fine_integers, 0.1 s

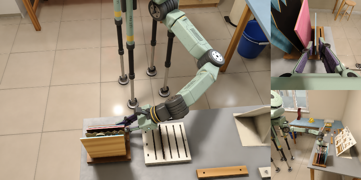R 702 -382 72, -25 -78 -57, -96 28 5, 17. Base. Camera 1125 -472 924, -55 19 -81, 35 94 -1
70174,-38239,7181,13825,-17903,6656,1740,0,0,0

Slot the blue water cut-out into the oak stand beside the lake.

70753,-36273,8323,14170,-17697,6847,1500,14,-1,0
